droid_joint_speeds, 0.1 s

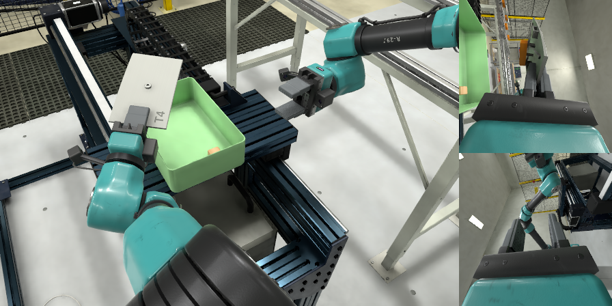R joints 5 55 63 74 86 -28, 736 -107 223, 0 100 7, 0 7 -100, 44. L joints 3 56 83 -57 -65 -77, 877 156 235, 69 -68 25, -25 10 96, 4. Camera 347 358 695, 54 -43 -72, -63 -78 0

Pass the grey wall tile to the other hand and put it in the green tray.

[0.00, 0.00, 0.00, 0.00, 0.00, 0.00, 0.53, 0.07, -0.06, 0.07, -0.77, -0.27, 0.41, 1.00]
